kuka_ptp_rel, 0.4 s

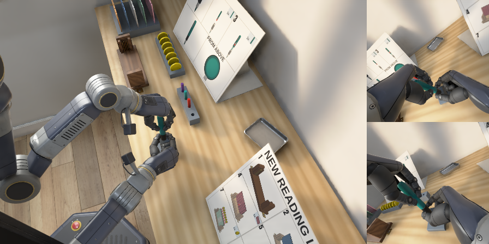R joints -32 17 -28 58 31 2 55, 403 271 848, -7 94 -34, 100 7 0, 3, tips 16 35 124, 16 60 126, 6 45 63, -10 43 56, -22 42 51. L joints 88 -19 -64 120 -10 -74 -13, 404 273 903, 0 -1 -100, -95 -31 0, 8, tips 15 -36 123, 23 -56 124, 6 -62 125, -10 -43 56, -22 -42 51. Torso joints 650. Base. Camera 484 -205 1666, -1 54 -84, 100 -7 -6

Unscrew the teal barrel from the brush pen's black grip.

R: PTP_REL {A1 -0.27, A2 0.05, A3 0.30, A4 -0.10, A5 0.00, A6 -0.02, A7 -0.07}
R: GRIP(0.0)
L: PTP_REL {A1 9.59, A2 -14.88, A3 -14.63, A4 -7.00, A5 -41.12, A6 2.51, A7 41.41}
L: GRIP(0.0)
L: SET_thumb({thumb_x 1.1, thumb_y 3.0, thumb_z 0.8})
L: SET_index({index_x 0.7, index_y 0.3, index_z 0.2})
L: SET_middle({middle_x 0.4, middle_y -1.4, middle_z 0.7})
